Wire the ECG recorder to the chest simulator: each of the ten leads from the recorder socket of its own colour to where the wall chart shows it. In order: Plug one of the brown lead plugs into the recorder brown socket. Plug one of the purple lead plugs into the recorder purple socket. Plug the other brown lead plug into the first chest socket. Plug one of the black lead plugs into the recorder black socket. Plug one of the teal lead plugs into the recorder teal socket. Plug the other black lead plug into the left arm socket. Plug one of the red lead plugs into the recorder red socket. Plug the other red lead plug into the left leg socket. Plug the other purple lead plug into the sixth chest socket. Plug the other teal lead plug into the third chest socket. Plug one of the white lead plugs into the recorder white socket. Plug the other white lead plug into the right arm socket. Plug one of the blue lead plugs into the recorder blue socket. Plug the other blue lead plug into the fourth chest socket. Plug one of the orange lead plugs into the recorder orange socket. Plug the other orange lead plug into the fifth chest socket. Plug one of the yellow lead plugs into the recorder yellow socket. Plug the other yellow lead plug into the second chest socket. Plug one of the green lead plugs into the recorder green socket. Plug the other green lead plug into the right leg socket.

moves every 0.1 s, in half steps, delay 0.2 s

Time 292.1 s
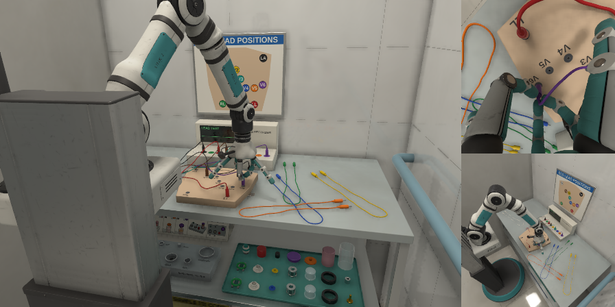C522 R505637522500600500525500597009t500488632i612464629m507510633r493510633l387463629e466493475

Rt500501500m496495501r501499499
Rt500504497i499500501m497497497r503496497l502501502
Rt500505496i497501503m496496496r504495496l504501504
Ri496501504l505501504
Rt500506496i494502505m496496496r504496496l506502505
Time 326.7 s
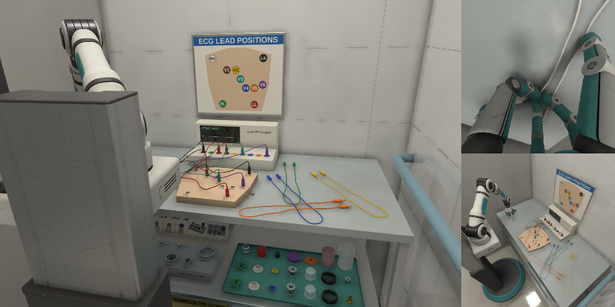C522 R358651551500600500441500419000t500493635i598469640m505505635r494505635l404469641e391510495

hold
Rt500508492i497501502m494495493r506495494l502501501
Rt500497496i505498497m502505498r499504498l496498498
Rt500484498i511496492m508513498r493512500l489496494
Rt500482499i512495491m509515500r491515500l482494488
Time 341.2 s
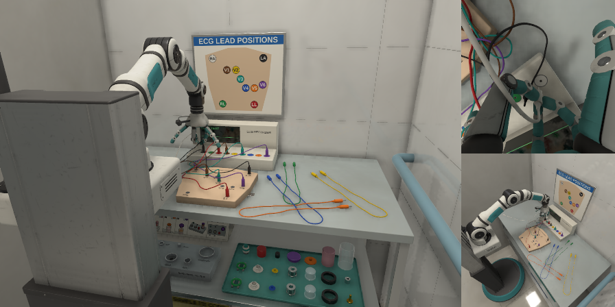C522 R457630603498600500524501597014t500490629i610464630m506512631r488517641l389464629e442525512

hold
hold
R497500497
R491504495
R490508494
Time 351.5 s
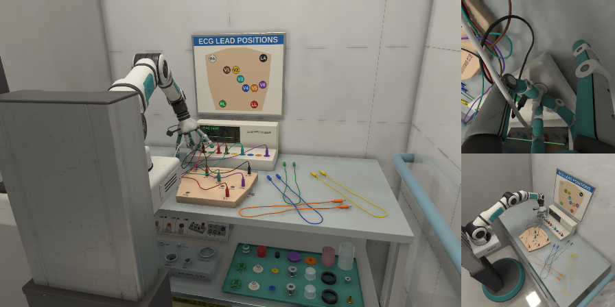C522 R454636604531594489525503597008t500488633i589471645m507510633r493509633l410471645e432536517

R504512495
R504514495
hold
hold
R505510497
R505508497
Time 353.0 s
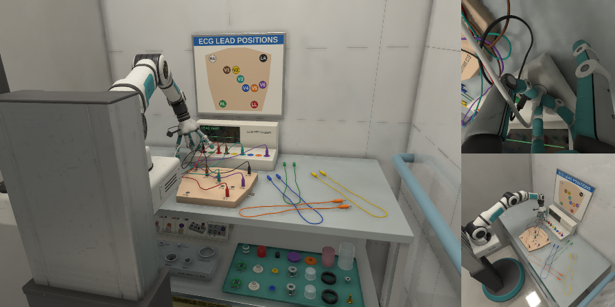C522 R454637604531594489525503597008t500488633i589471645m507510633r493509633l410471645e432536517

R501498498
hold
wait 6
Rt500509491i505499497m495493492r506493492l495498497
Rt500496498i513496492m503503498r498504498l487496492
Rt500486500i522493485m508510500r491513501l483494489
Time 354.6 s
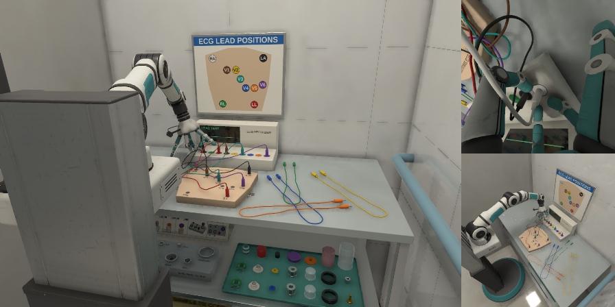C522 R454637604531594489525503597039t500471632i612464630m516522632r484523633l389464631e432536517

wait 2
R503488497
R504472498
R504444498
R500422497500498500500
R483408486500484503500
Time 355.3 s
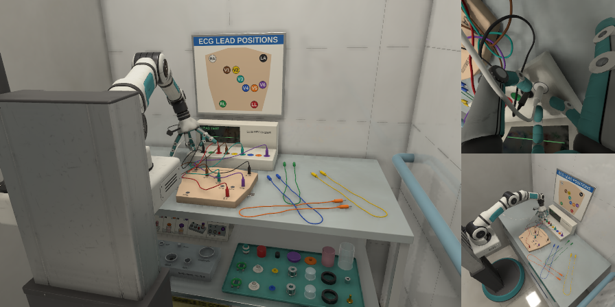C522 R455633604531594489525503597040t500472632i613463629m517522633r483523633l387464629e432533516

R464408474502466504500
R442432460502444504500
R427468450500428506500
R418490448496420507500
R412496448496416507500
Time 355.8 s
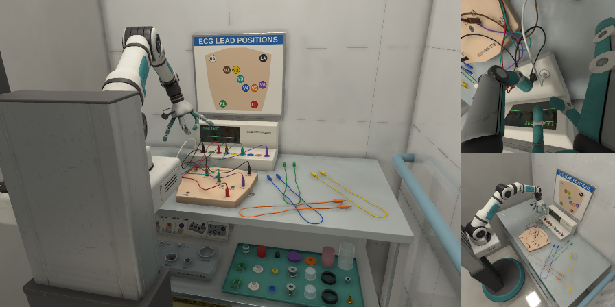C522 R445613598530595500493502600040t500472632i613463629m517522633r483523633l387464629e427508503

R411498447496414507500
R409496446496412507500
R412496446493412508500
R411498444492412506500
R411498444493412505500
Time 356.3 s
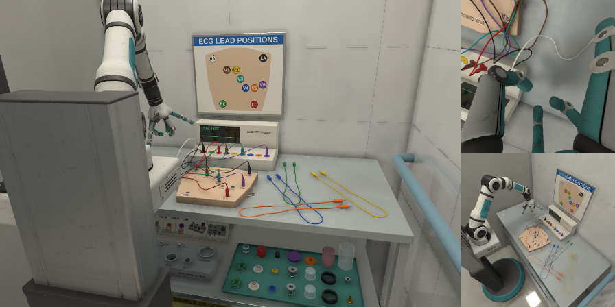C522 R421613585517597517424502565040t500472632i613463629m517522633r483523633l387464629e421494489

R411498444493412505500
R412498446492412503500
R411498447492412501500
R408496450490412499500
R405496450491412498500
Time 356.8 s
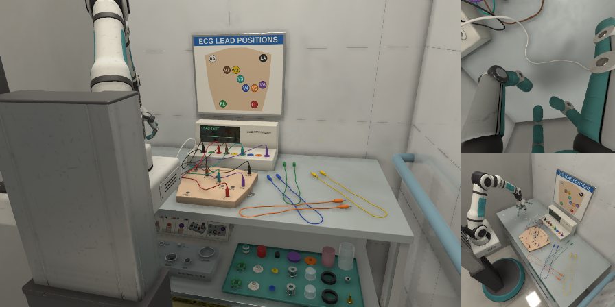C522 R396613570500599517401502488040t500472632i613463629m517522633r483523633l387464629e415488481

R405496450493412499500
R407496449493412496500
R410496449494412495500
R411498447494412495500
R412498446495412496500
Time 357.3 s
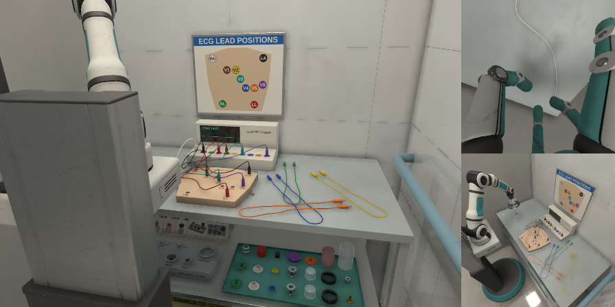C522 R371613557494600506441502419040t500472632i613463629m517522633r483523633l387464629e407488478

R412498446497414495500
R411508447498416493500
R412522448500418494500
R432548460501434496500
R457570473501456498500
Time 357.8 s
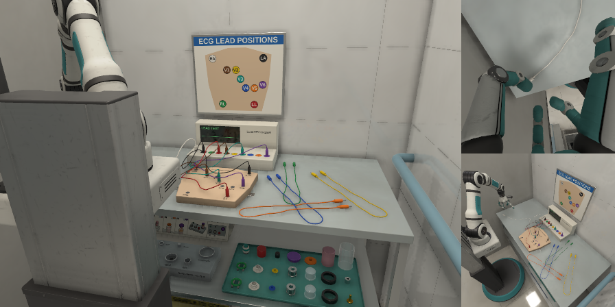C522 R346614543499600500517500402040t500472632i613463629m517522633r483523633l387464629e395492476

R478586486500478500500
R491586495
R500578497
R503564500
R503540500
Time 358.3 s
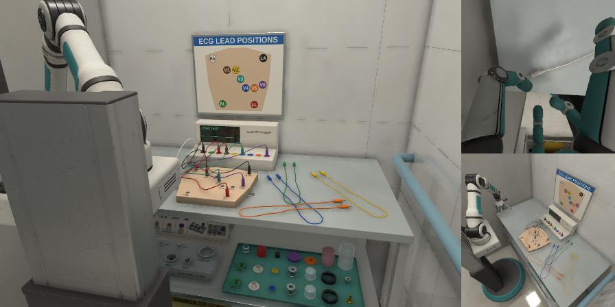C522 R337634538501600500545499411040t500472632i613463629m517522633r483523633l387464629e385502482

hold
hold
hold
hold
R501468496500502500500
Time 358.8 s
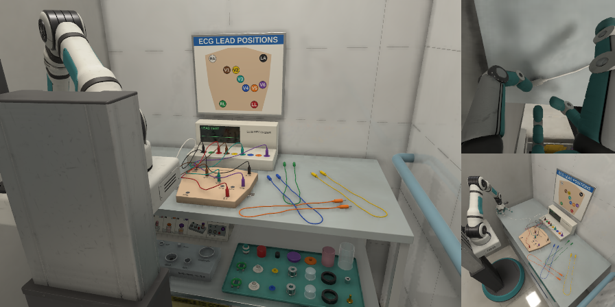C522 R338642538500600500544500410040t500472632i613463629m517522633r483523633l387464629e384505484

R501440496500508500500
R503430497500536500500
R503440497500564500500
R501462498500578500500
R501486498500584500500
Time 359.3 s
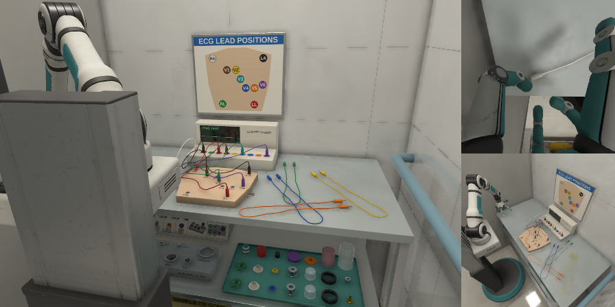C522 R338631538500600500527500404040t500472632i613463629m517522633r483523633l387464629e387498480

R500498500500586500500
R502500501500586500500
R503498500500586500500
R504498498500586500500
R501498498500586500500
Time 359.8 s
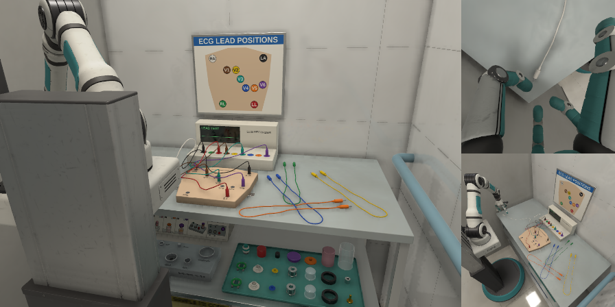C522 R338628538500600500451500413040t500472632i613463629m517522633r483523633l388464629e388498480

R500498497500586500500
R500498497500586500500
R501498498500586500500
R503498500500586500500
R503498500500586500500
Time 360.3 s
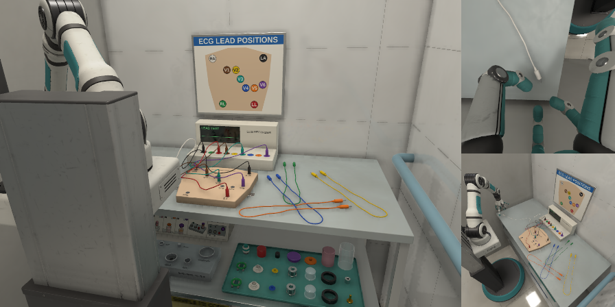C522 R338628538500600500403500474040t500472632i613463629m517522633r483523633l388464629e388498480

R501498498500586500500
R501498498500586500500
R501498498500586500500
R503498500500586500500
R503500500500586500500
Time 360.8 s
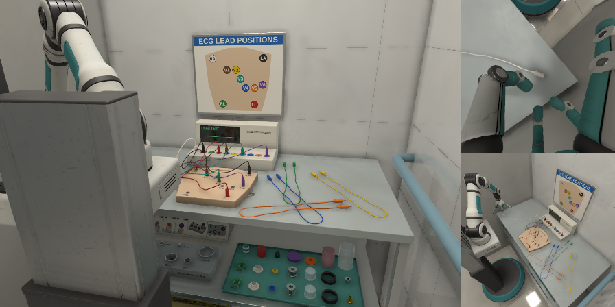C522 R338628539500600500414500552040t500472632i613463629m517522633r483523633l388464629e388498480

R501506498502584501500
R501530498502574501500
R503556497500560500500
R501564498500536500500
R501552498
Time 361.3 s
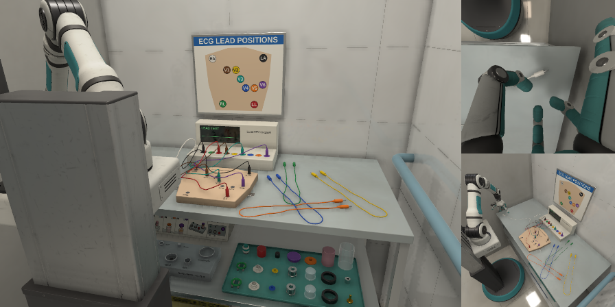C522 R338632539500600500472500596040t500472632i613463629m517522633r483523633l388464629e386502482

R501528498
R503508497500500500500
hold
hold
R500520500t500502500m498499500r501498500
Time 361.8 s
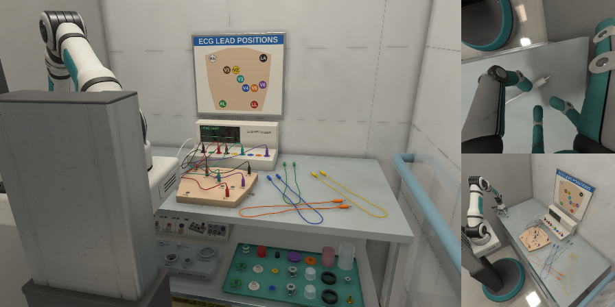C522 R338642539500600500482500598040t500472632i613463629m517522633r483523633l388464629e384506485

R502540501t500506500m497496500r503496500
R502540501m497496500
R500528500502500501500t500505500m497496500r503496500
R500520497t500501500m499499500r501498500
R501516496t500503498i499500501m497497498r503497498l501500501
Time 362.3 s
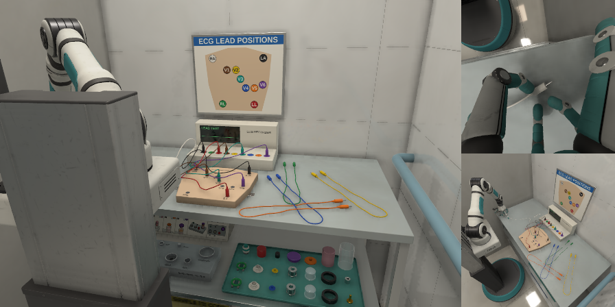C522 R338650540500600500482500598030t500477632i613463629m514519633r486519633l388464629e381511488

R503508497t500501500i500500501m499499500r501499500l500499500
Rt500501500m499499499r501499499
R501498498t500504497i497501503m497496497r503496497l504501503
Rt500499500i500501500m500500501r501500500l500501500
Rt500502499i498501502m499498499r502498499l501501501
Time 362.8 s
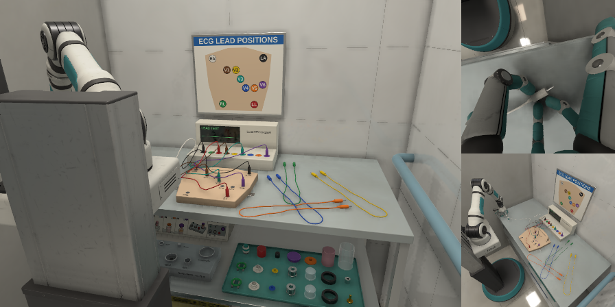C522 R338653540500600500482500598024t500480631i612463630m512516632r488516632l388463630e381512489

Rt500500503i502499498m500500502r500500502l497499498
Rt500503502m498497501r502497501
Rt500503501
Rt500505500m497496500r502496500
Rt500505500m497496500r503496500
Rt500505500m497496500r503496500
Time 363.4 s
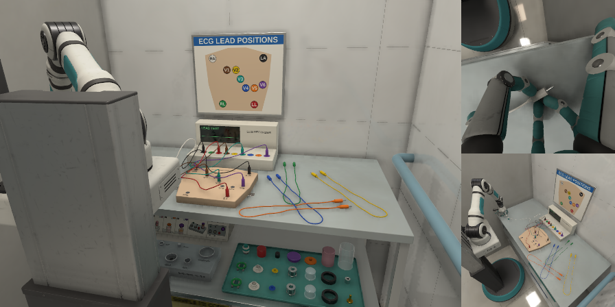C522 R338653540500600500482500598016t500484632i613463629m509513633r491513632l387463629e381512489

Rt500501500m497496500r503496500
Rt500503497i499501501m498497497r501497497l501501501
Rt500507494i495502505m496494494r504494494l504501504
Rt500512490i494502505m494492491r506492491l506502505
Ri494502505m494491491l506502505
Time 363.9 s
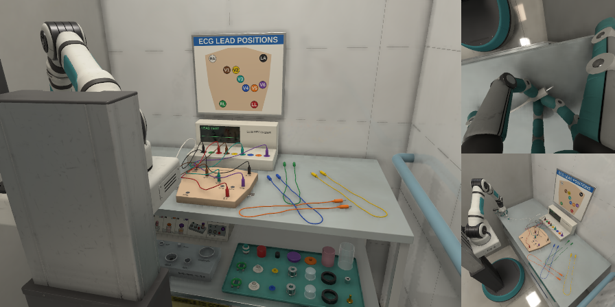C522 R338653540500600500482500598010t500487632i612464630m507510633r493510633l388464630e381512489

Rt500511492i494502505r506491492l506502505
Ri494502505l506502505
Ri494502505l506502505
Ri494502504l506502504
hold
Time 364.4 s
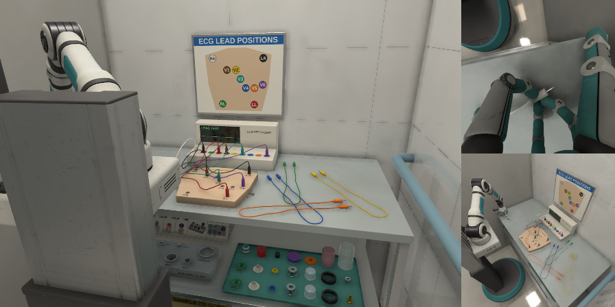C522 R338652540500600500482500598009t500488632i604466637m507511633r493511632l396466637e381512489

hold
Ri494502504m495490491r506490491l506502504
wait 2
R503486497t500510493i494502504l506502504
R503466497
R501438498
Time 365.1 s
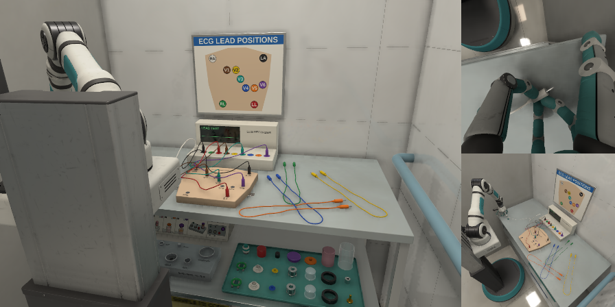C522 R338652540500600500482500598009t500488632i600468640m507511633r493511632l399467639e381511488

R503416500500504500500i498501501r505490491l503501502
R511410515500520500500
R521420537500540500500
R531452559500560500500i498500501
R538482572500576500500
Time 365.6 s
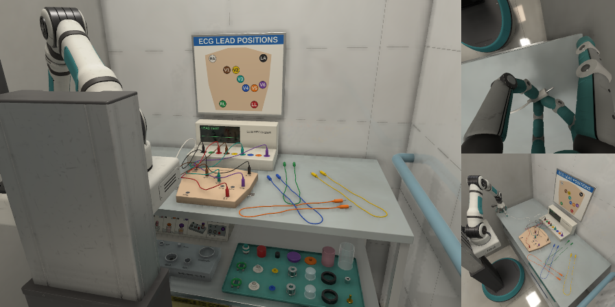C522 R339634542500600500492500600009t500488632i594470643m507511633r493510632l406469643e388501483

R540498579500582500500
R541504578500582500500
R535516567500572500500
R524530552500556500500
R508542531501532498500
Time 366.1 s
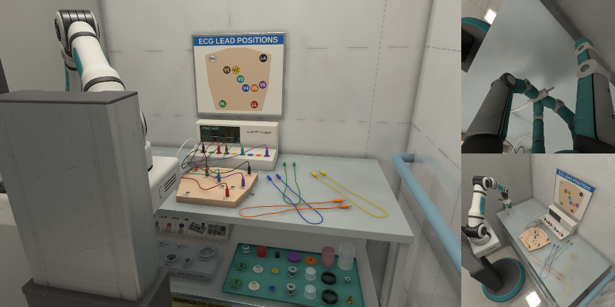C522 R349631562500600500559500581009t500488632i593469644m507511633r493510632l406469644e392508493

R498546514
R493546505503502500500
R493546502502500501500
R496548502
R497544503
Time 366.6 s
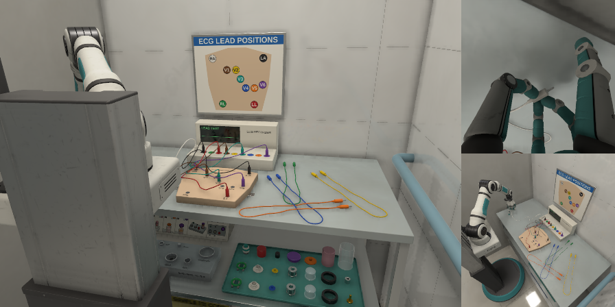C522 R349643569500600500574500567009t500488632i593469644m507511633r493510632l406469644e390518499

R499534502t500510494i499501500m495489491r505489491l499500499
R498522499
R501512496
Ri497501502l503501501
hold
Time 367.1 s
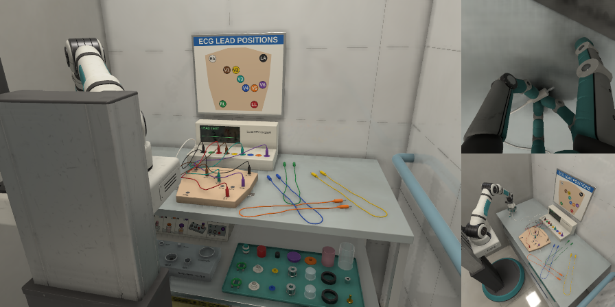C522 R348651570499600500574500568009t500488632i593470643m507511633r493510633l404469642e388523502

Rr505489490l505501503
R501498498500500500500i497501501l507502503
hold
hold
hold
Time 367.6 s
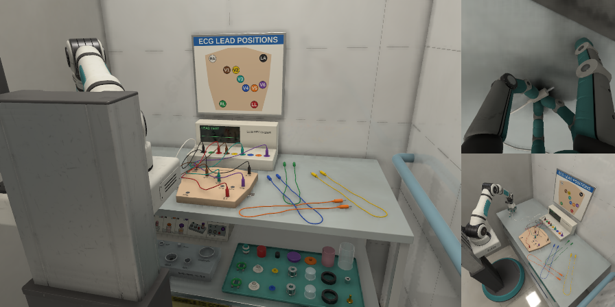C522 R348651570498600500574502567009t500488632i591470644m507511633r493510633l406470643e389523502

hold
R501498498500500500500
hold
R503498497i498501501m496488490
hold
R501498498
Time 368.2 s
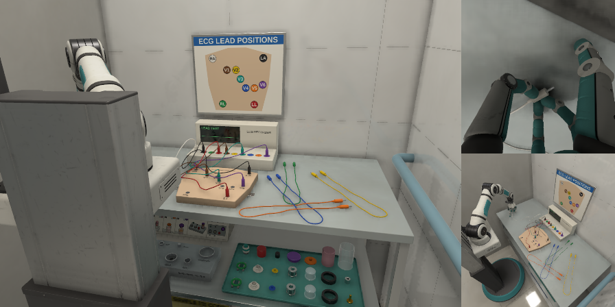C522 R348651570498600499574502567009t500488632i591470644m507511633r493510633l408470643e389523502

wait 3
Rt500508495m496490492r504490492l502500501
Rt500503498i499500500m498495497r502496497l501500501
Rt500499500i500499500m501500500r500501500l500501500
Ri501500500l500501500
Rt500499500i500501500m501501500r499501500l501500500
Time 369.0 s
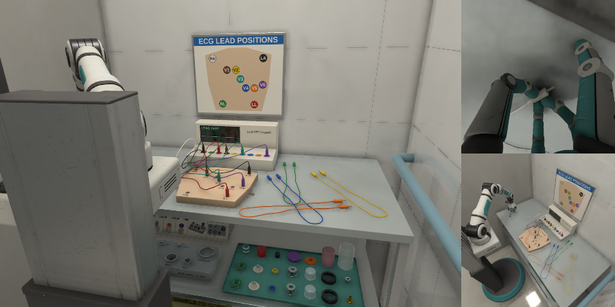C522 R348651570498600499574502568010t500487632i590470644m507511633r493511633l408470643e389523502

Ri500501500
Rt500498499i501500500m502503499r498502499l499500500
Rt500494499i505499497m504505499r496505499l494498497
Rt500490500i511497494m506507500r494507500l492497496
Rt500489501i515495490m507509501r493509501l487496492
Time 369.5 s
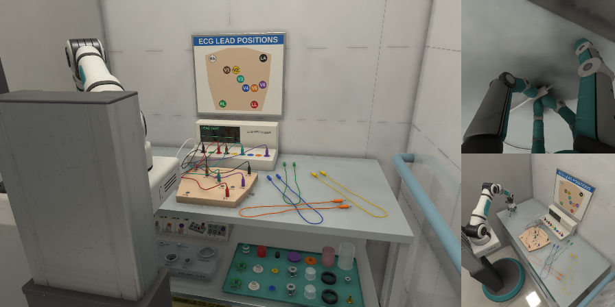C522 R348651570498600499574502568016t500484632i593470643m509513632r491513632l406470643e389523502

Rt500492501i513496491r494507501l487496491
Ri511496492m503505500l489496491
Rt500498500i507498494l492497493
hold
Ri503499498
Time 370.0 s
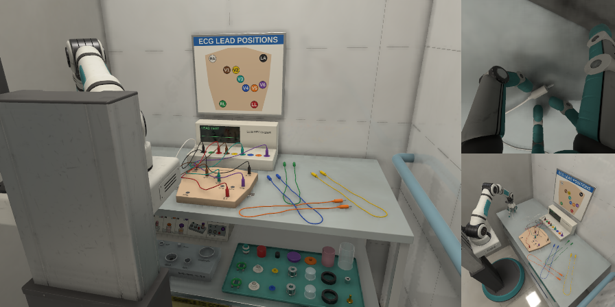C522 R348651570498600499574502567039t500473633i610464632m516522633r484522633l390464631e389523502

hold
R503496497
R504484495501500498500
R505468494503500497500
R504454495
R503450497
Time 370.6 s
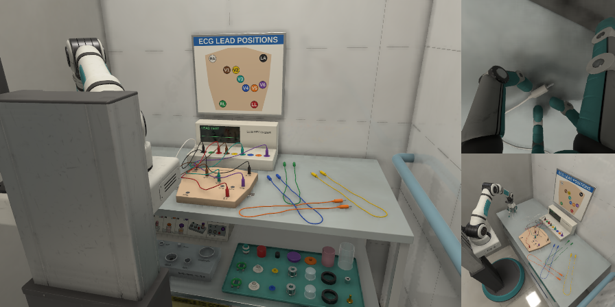C522 R348649570499600500574501568040t500472633i613463629m516523633r483522633l388463629e389521500

R501466498
hold
hold
R501498498
R503496497
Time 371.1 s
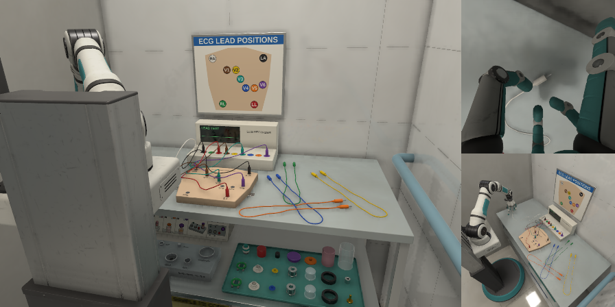C522 R349641570500600501574500568040t500472633i613463629m516523633r483522633l388463629e390517499

R501476498500490500500
R500454500500476500500
R499454502500452500500
R498474499500428500500
R497488500500416500500
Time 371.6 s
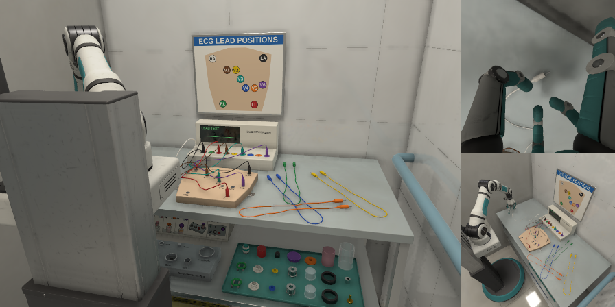C522 R349635570500600500560500580040t500472633i613463629m516523633r483522633l388463629e391514497

R497496500500412500500
R497498500500410500500
R497498500500410500500
R497498500500410500500
R497498500500410500500
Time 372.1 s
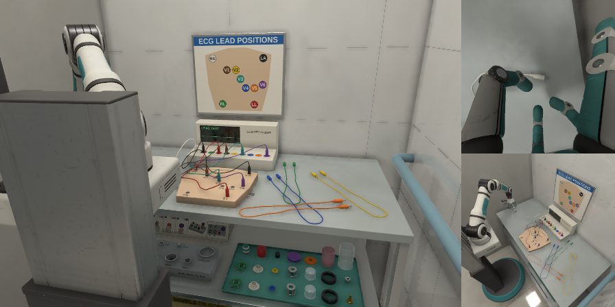C522 R347634571500600500483500598040t500472633i613463629m516523633r483522633l388463629e391514497

R497498500500412500500
R499498502500412500500
R499498502500410500500
R499498502500410500500
R497498500500412500500
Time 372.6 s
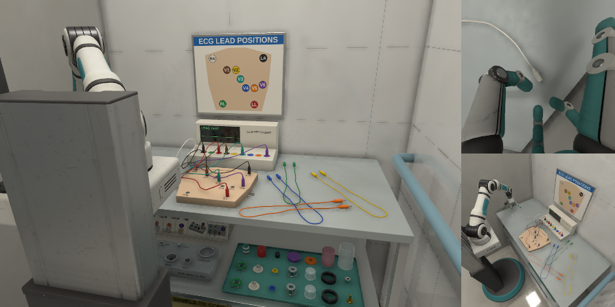C522 R346634572500600499415500553040t500472633i613463629m516523633r483522633l388463629e390515498

R497498500502412501500
R497498500502410501500
R497498500501410498500
R497502500501414498500
R497510500500418500500
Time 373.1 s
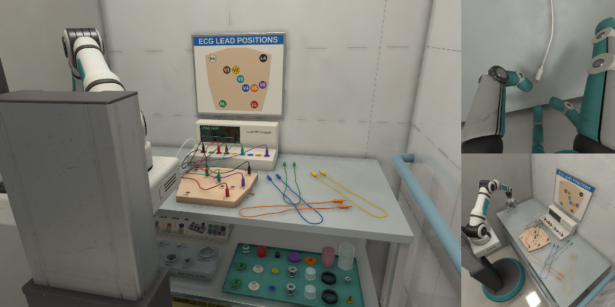C522 R345634572500600500404500473040t500472633i613463629m516523633r483522633l388463629e389517498

R498526499500440500500
R501542498500466500500
R501534498502486501500
R501512498502496501500
hold
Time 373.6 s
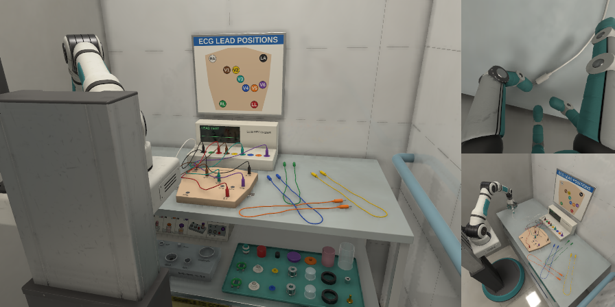C522 R345642573500600500426500433040t500472633i613463629m516523633r483522633l388463629e388521500

hold
R505520488t500501500m500499500r501499500
R509542484t500505500m498496500r503496500
R510550482500502500500m497496500
R507542485t500505500m497496500r503496500
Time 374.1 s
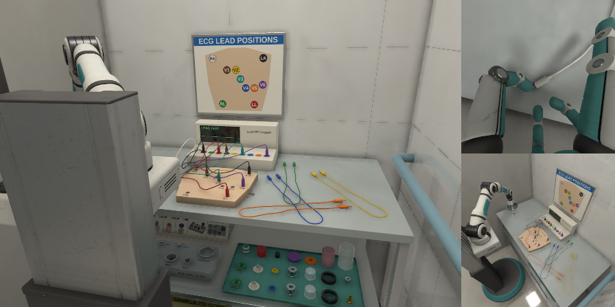C522 R345646571500600500426500433038t500473633i613463629m516522633r484521633l388463629e388523501

R505532488t500504500m497496500r503496500
R502520494t500503498i498501501m498497498r503497498l501501501
R501510498t500501500i500501500m499499500r501499500l499500500
Rr500499500
Rt500502499i499500501m499498499r501498499l502500502
